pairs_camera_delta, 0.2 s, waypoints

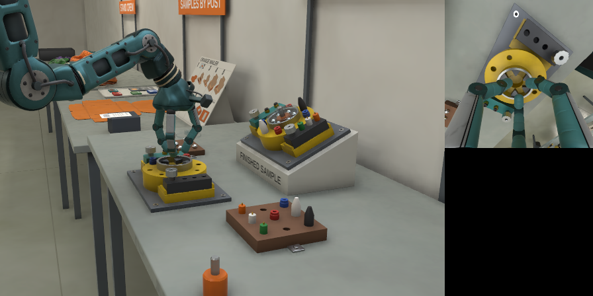R -108 0 1122, -1 96 28, -91 11 -40, 28, tips 0 -22 153, 20 11 152, -19 11 152. Base. Camera 400, 0 -96 -27

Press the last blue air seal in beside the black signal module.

position x=+48 y=+11 z=-31 rotation rx=-0.5 ry=+9.2 rz=+2.3 grip=+1 index index_x=+0 index_y=+0 index_z=+0 middle middle_x=-1 middle_y=+0 middle_z=+0 | base forward=+0 left=+0 turn_left=+0.0
